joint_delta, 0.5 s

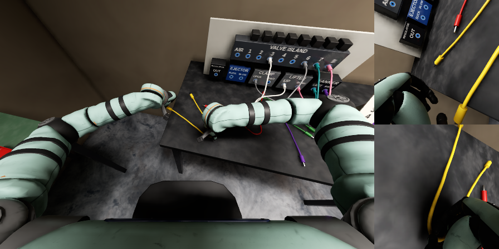R joints 70 45 -79 122 88 -110 103, 371 -116 9, -29 -36 -89, 87 28 -40, 0, tips 14 30 92, 16 43 92, 5 38 53. L joints 56 41 -56 106 51 -81 50, 539 92 41, 25 23 -94, -77 64 -5, 10, tips 14 -24 90, 14 -56 91, 5 -36 62. Torso joints 257. Base. Head 0 52. Camera 124 0 519, 52 0 -85, 0 -100 0

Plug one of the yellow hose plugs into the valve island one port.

R500500500500500500500501t501510494i502491494m500500500 L468490492451469588457501t500501501i500499501m500500501 B500500500
